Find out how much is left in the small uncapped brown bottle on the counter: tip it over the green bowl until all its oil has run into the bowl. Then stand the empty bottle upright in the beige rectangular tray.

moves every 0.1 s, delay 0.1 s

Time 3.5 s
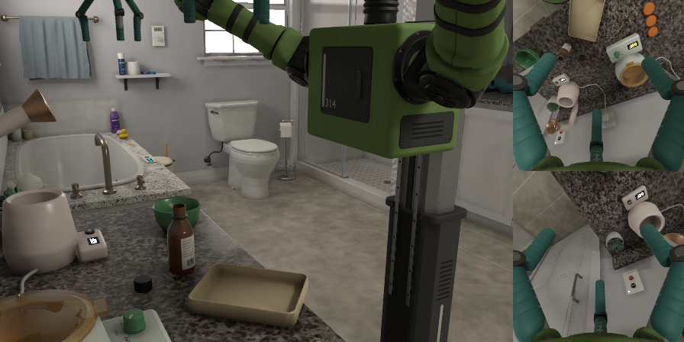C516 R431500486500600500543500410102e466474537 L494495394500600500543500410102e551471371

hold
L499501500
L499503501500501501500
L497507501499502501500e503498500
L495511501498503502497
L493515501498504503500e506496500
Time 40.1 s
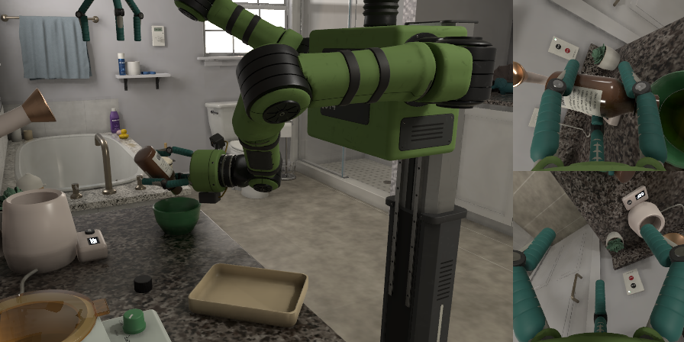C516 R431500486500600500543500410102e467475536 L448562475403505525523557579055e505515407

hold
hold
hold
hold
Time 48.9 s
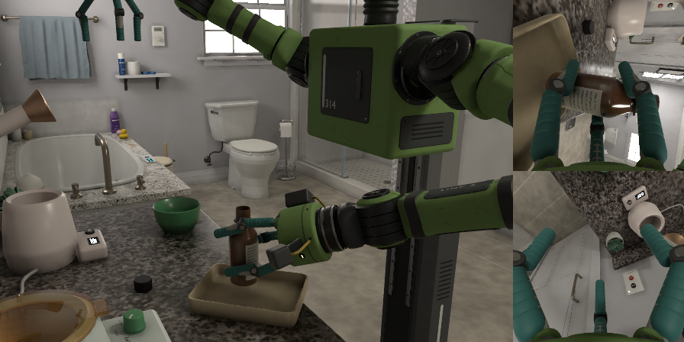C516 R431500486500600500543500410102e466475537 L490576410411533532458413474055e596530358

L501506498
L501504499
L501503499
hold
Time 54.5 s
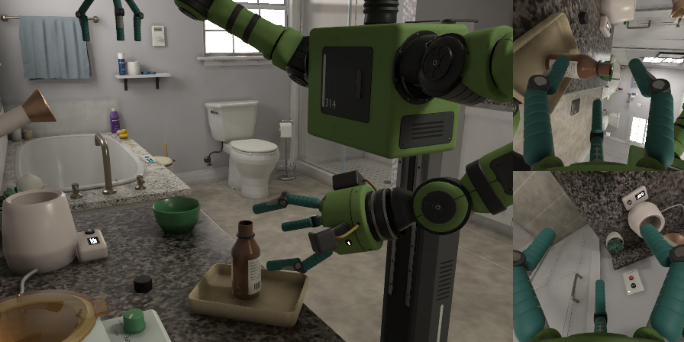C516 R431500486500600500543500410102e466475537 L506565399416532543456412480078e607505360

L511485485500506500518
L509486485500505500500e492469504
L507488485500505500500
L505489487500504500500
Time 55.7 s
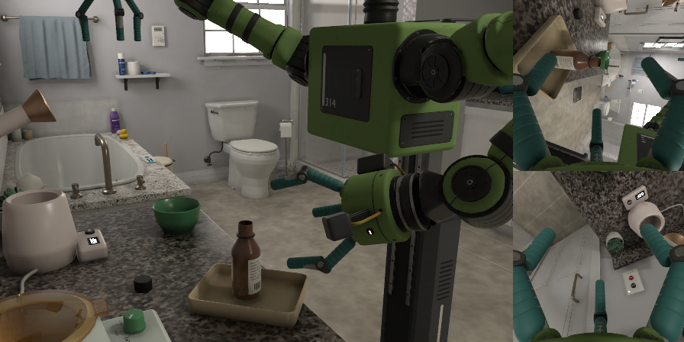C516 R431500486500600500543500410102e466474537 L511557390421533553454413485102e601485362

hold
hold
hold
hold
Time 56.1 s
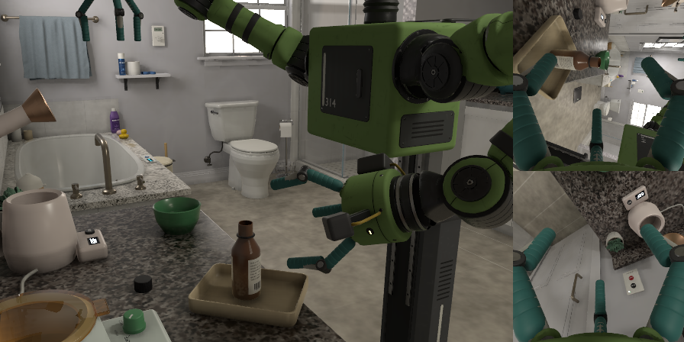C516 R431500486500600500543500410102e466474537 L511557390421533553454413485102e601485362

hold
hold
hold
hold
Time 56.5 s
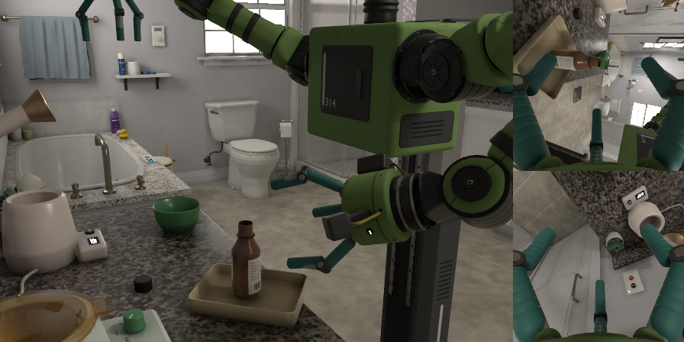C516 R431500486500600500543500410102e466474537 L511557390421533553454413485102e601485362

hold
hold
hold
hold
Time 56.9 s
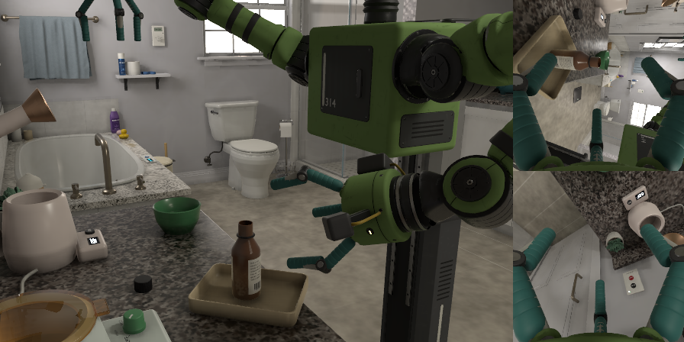C516 R431500486500600500543500410102e466474537 L511557390421533553454413485102e601485362

done
